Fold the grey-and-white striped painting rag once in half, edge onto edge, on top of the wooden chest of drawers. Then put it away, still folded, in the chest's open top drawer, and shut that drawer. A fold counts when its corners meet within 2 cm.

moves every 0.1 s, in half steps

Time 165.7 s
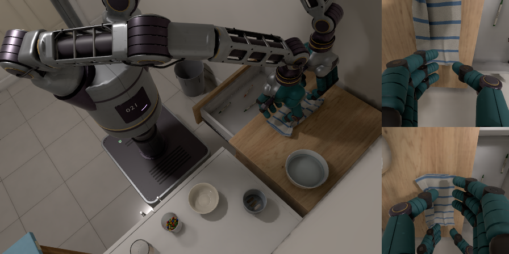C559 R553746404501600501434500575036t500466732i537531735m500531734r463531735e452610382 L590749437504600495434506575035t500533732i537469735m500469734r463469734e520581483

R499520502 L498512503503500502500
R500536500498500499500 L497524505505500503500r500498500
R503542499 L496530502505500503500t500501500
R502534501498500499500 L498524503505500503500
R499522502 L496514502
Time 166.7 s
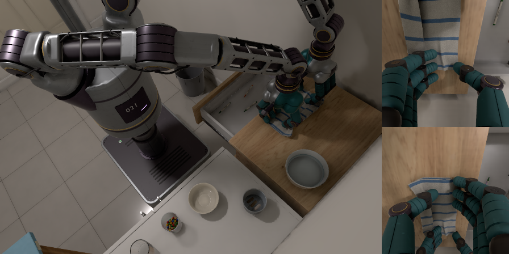C559 R554758404501600500434501575038t500466732i537532735m500532734r463532735e454619385 L590757438500600499434501575041t500536732i537467735m500467735r463467735e523588479

hold
Rt500499499
R497500501498500499500t500504500i500496500m500496500r500496500 Lt500496500i500505500m500504500r500504500
R498500499496500499500t500504499i500499500m500499500r500499500 L499498497m500505500r500505500
R499500497494500498500t500507498i500497499m500498499r500498499 L501498496t500496500i500505500
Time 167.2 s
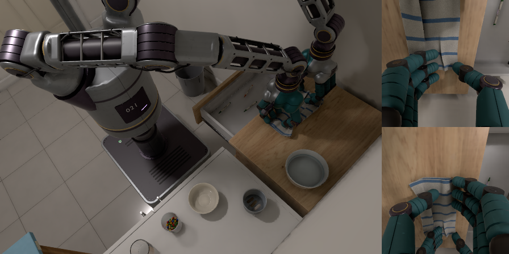C559 R554758404501600498434502575033t500468732i537530734m500530734r463530734e455619386 L590757438500600500434501575036t500534732i537470735m500469734r463470735e523589479

R499500497t500509497i500496499m500496499r500497499 L502498494t500496500i500505500m500505500r500505500
R501498496 L502498494t500496500i500505500m500505500r500505500
R502498494 L502498494500500500500t500496500i500505500r500505500
R503496492503500502500t500501500i500499500m500499500 L502496494502500501500t500496500i500505500m500505500r500505500
R503494492509500508500t500497502i500499501m500500501r500500501 L502494494507500504500t500496500i500505500m500504500r500505500
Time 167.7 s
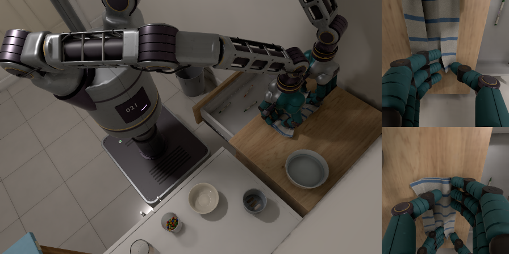C559 R555758403500600499434501575022t500476729i537526733m500526733r463527733e455620387 L591757437499600501434499575023t500528731i537477735m500477734r463477735e524590478

R503494492512500510500t500499502i500494501m500494501r500494501 L502494494510500507500t500496500i500505500m500504500r500505500
R502494494510500507500t500500502i500492501m500492501r500491501 L503494492t500496500i500504500m500504500r500504500
R501496496505500503500i500496501m500496501 L502494494503500502500t500496500m500504500
R499496497t500502501i500496500m500496500r500496500 L501494496502500501500t500496500
R498498499498500499500t500503501r500498500 Lt500496500
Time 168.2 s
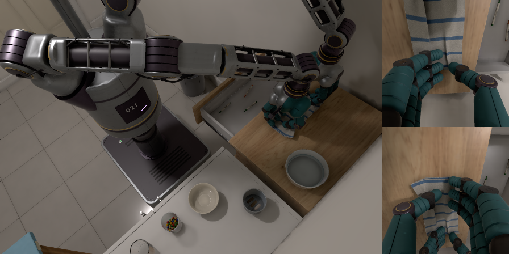C559 R556757402495600505434493575015t500476731i537520735m500520735r463519734e456630387 L592757435495600505434493575012t500523731i537482735m500482734r463482735e525593473

R497498501493500496500t500503501 L498498499496500495500t500499500i500502500r500502500
R494498501489500491500t500501500i500498500m500498500r500498500 L497498501491500492500i500501500r500501500
R492498504488500490500t500504498i500496499m500496499r500496499 L495498504489500491500t500499500
R492498504491500492500t500506498i500495499m500495499r500495499 L495496504491500492500t500496499i500501500m500501500r500502500
R494498501496500495500t500505498 Lt500493498i500503499m500503499r500503499
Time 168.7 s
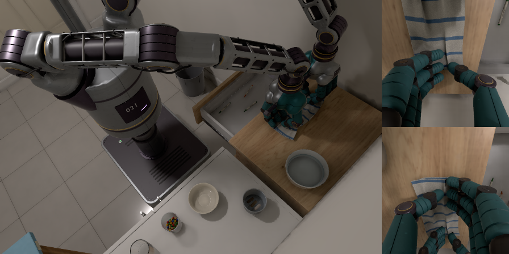C559 R556758402501600497434503575006t500481730i537515734m500515734r463515734e455621387 L592757435501600499434502575009t500521731i537483734m500483734r463483735e524590477

Rt500498502i500503501m500503501r500503501 Lr500503499
hold
Ri500505501m500505501 L497496501t500499500m500501500
Ri500504501m500504501r500504501 L497496501498500499500t500502501
Rt500499500i500504501 Li500499500
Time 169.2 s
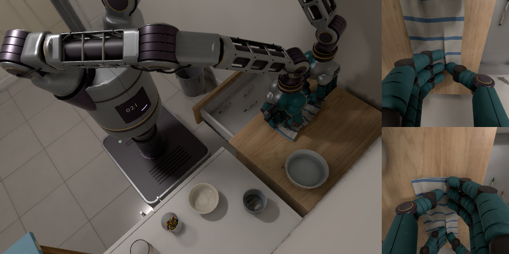C559 R556758402502600497434504575010t500480732i537518734m500518734r463518734e455620387 L592758435502600498434503575002t500516730i537486734m500486733r463486734e524589478

Rr500503501 Li500499501m500499501r500499501
Rm500502501 Lt500503501
Rr500502501
hold
Lt500502501
L497498501
R493502503 L496500502
R489502510i500501501r500501501 L491500506
R483502515m500501501 L487500513
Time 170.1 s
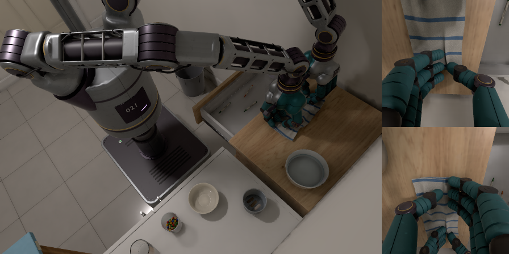C559 R556758402502600497434504575011t500479732i537519735m500518735r463518734e455619387 L592757436502600498434503575004t500518731i537485734m500485734r463485735e524589479

R475502524 L480500520
R469502532 L475500527
R464502536 L470500531
R463502538 L469500532
R463502538r500503501 L469500532e497498522
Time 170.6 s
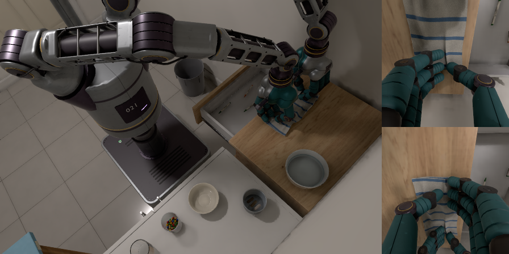C559 R550758409503600496434504575010t500479732i537518734m500517734r463517734e454611388 L587757441502600497434504575004t500517731i537485734m500485734r463485735e522585482

R464502536m500503501 L472500532e499502523
R469502532 L475500527
R474502526r500503501 L480500520
R484502513i500503501m500503501 L487500513
hold
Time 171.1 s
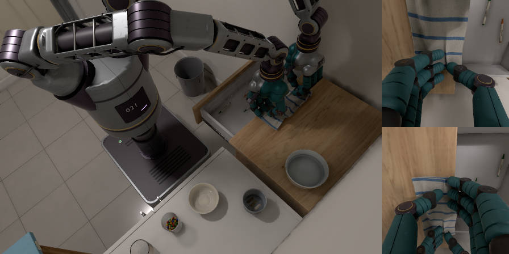C559 R543757417503600496434505575010t500479732i537518734m500518734r463518734e453606390 L581757448503600497434504575004t500517731i537485734m500485734r463485735e520582486

Rm500503501r500503501
hold
R493502503m500503501r500503501
R491502506 L495500504
R490500508e503512499 L493498507
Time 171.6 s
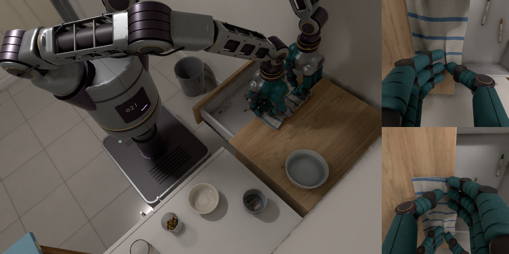C559 R543758417502600497434504575010t500479732i537518735m500518735r463518734e453606390 L581757448502600498434503575004t500517731i537485734m500485734r463485735e520582486

R491492506r500504501 L494490506
R493482503 L496480502
R496468502i500501500m500501500r500502501 L497466501
R496462502497500498500t500496500i500503500m500503500r500502500 L494462501498500499500t500502501i500499500m500499500
R491474506491500492500t500490500i500508499m500508499r500507499 L489474505491500492500t500506500i500494500m500494500r500494500
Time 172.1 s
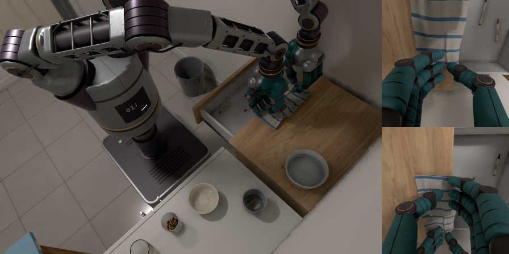C559 R542753418503600496434505575014t500479732i537520735m500521735r463521736e452602389 L580752449503600497434504575006t500519731i537485734m500485734r463485735e517577488

R487488513484500485500t500486500i500512499m500512499r500511499 L486490515484500485500t500513500i500487500m500487500r500487500
R481498518477500480500 L480498523477500480500t500515500i500484500m500484500r500484500
R480500520474500478500m500506500 L479500525473500480500
R478502519474500478500 L477502523473500480500r500493500
R479500517474500478500 L479502522472500477500
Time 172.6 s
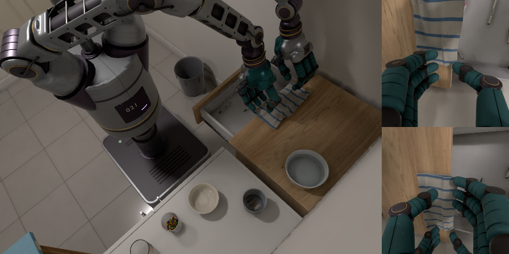C559 R538753421520595478438530572039t500465732i537532734m500532734r463532735e449588412 L577752453520596478437530572038t500534732i537468734m500468734r463468735e511572503

R479500517472500477500e484492638 L480502520472500477500
R479500517472498477500e483508632 L479502522474502478500
R479504517471498479500e480522633 L477504521474502478500e476560623
R481504518473500480500 L478504519471500479500e474572627
R482504517475500479500 L480506516473500480500e473576618
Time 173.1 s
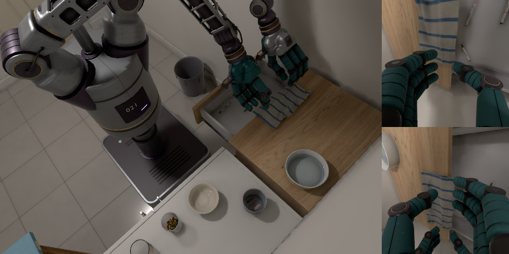C559 R534754425539582457446558562039t500465732i537532734m500532734r463532735e443587447 L572753458538582457447557562039t500535732i537468735m500467734r463467735e505580529

R484502513477500480500 L483504515476500482500e471576606
R487502508481500485500 L483504511480500487500e475568586
R493498507486500488500 L490500508485500490500
R493498503492500495500 L493500503492502495500
hold
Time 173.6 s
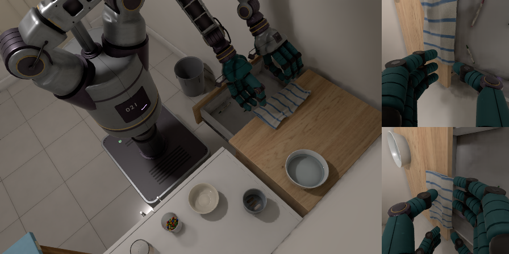C559 R532754427548570447454572553039t500465732i537532734m500532734r463532735e436595469 L570753460547570446454571553039t500535732i537468735m500467734r463467735e500592545

L497498501498500499500
hold
hold
hold
R497496501
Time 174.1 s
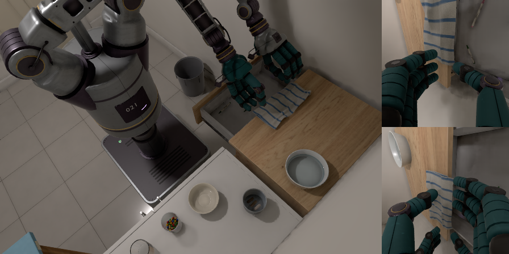C559 R532754427548569447454572552039t500465732i537532734m500532734r463532735e436595469 L570754461547569446454572552039t500535732i537468735m500467734r463467735e500592547

R498496499
L497496498
L497496498
hold
hold
hold
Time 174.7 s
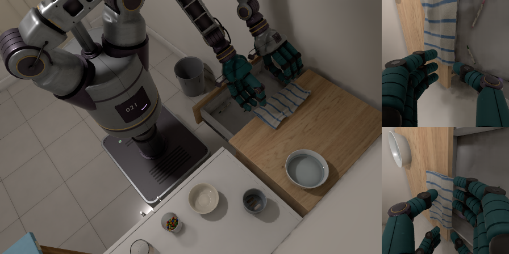C559 R532754427548569447454572552039t500465732i537532734m500532734r463532735e436595469 L570754460547569446454572552039t500535732i537468735m500467734r463467735e500592546

Le496514514
Le484526532
Le475536546
Le473540549
R498496499 Le474540547
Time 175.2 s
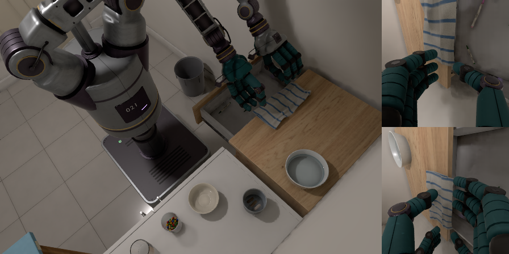C559 R532754427548569447454572552039t500465732i537532734m500532734r463532735e436595469 L570754460547570446454572553039t500535732i537468735m500467734r463467735e496597553

Le475542546
Le474542543
Le475540538
Le477540535
Le480536530
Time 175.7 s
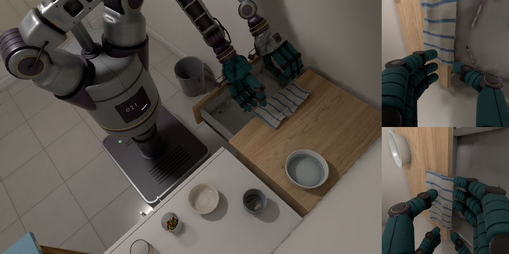C559 R532755427548569447454572552039t500465732i537532734m500532734r463532735e436596469 L570754460547570446454571553039t500535732i537468735m500467734r463467735e491603561

L497496501e481536528
Le480536527
Le482534524
R497496501 Le484530521
Le484532521
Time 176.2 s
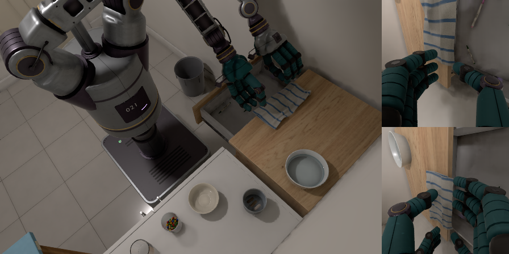C559 R533754427548569447454572552039t500465732i537532734m500532734r463532735e436596469 L570754460547570446454572553039t500535732i537468735m500467734r463467735e486608566

Le485528519
Le486526517
Le487528516
Le487528516
Le488526514
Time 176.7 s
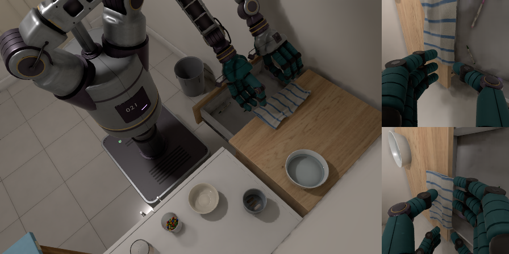C559 R533754427548570447454572552039t500465732i537532734m500532734r463532735e436596468 L570754460547570445454572553039t500535732i537468735m500467734r463467735e483613570

Le490524512
Le490524512
Le490522512
Le491522511
Le492522509
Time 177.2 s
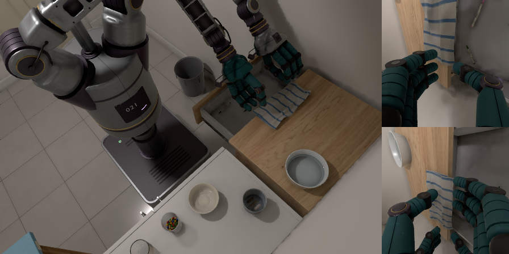C559 R533754427548569447454572552039t500465732i537532734m500532734r463532735e436596468 L570754460547569445454572552039t500535732i537468735m500467734r463467735e480617573

Le492522509
L497496501e492520509
Le488524511
Le489528510
Le488524511
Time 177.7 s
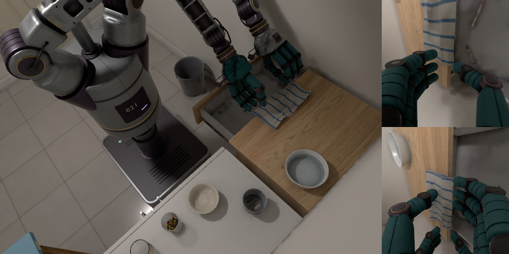C559 R532755427548570447454572552039t500465732i537532734m500532734r463532735e436596468 L570754460547570445454572552039t500535732i537468735m500467734r463467735e477622576

Le488524511
L497498501e489526510
Le490524508
Le485528512
Le486530510
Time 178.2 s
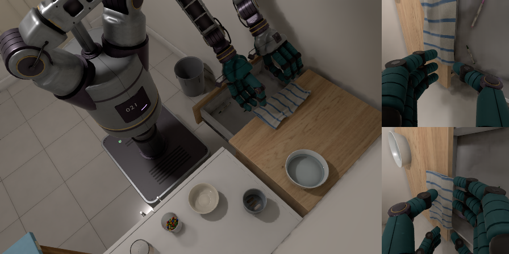C559 R532754427548570447454572552039t500465732i537532734m500532734r463532735e436596468 L570754460547569445455572552039t500535732i537468735m500467734r463467735e474628578

Le482532512
Re510506485
Re517502470
R498494499e520500465
Re521502461
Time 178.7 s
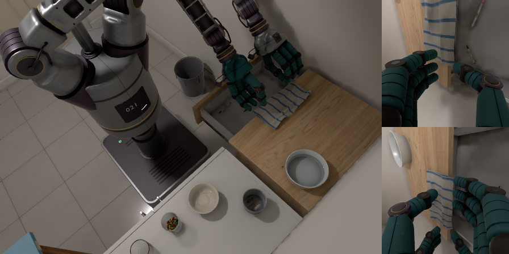C559 R532754427548569446454572552039t500465732i537532734m500532734r463532735e438595464 L570754460547569445455572552039t500535732i537468735m500467734r463467735e471632580

R498508499 L498506499
R498518499 L497516498
R498526499 L498524499
R498528499 L498528499
R499524497 L499526497
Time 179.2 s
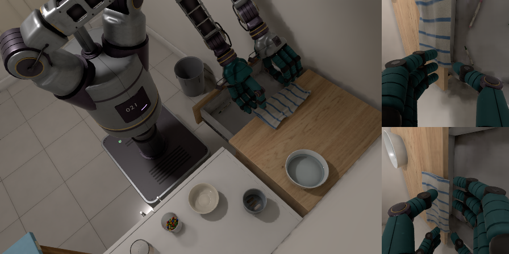C559 R533759427548569446454572552039t500465732i537532734m500532734r463532735e441599462 L570758460547569445455572552039t500535732i537468735m500467734r463467735e472637580

R502520494 L501520496
R502512494 L501514496
R501508496 L501508496
R498504499 L499502497
hold
